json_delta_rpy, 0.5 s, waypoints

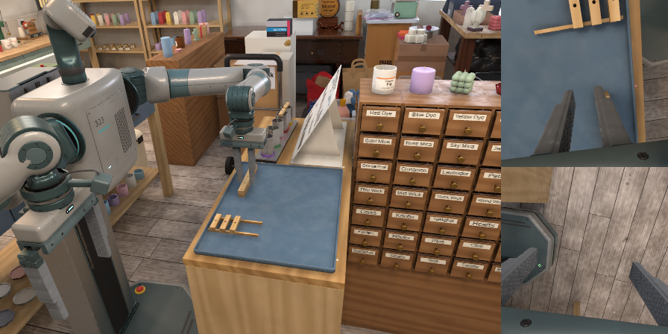R 306 -472 238, 0 0 -100, 0 -100 0, 128. L 476 93 101, 0 0 -100, -100 8 0, 27. Camera 703 -872 715, -18 85 -50, 98 18 -6

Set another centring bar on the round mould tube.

{"right": {"position": {"x": -0.2, "y": -0.2, "z": -0.4}, "rotation": {"roll": -0.1, "pitch": 0.0, "yaw": 0.1}}, "left": {"position": {"x": -14.6, "y": -119.4, "z": -26.9}, "rotation": {"roll": 0.1, "pitch": 0.1, "yaw": 0.5}, "grip": 0.22}}
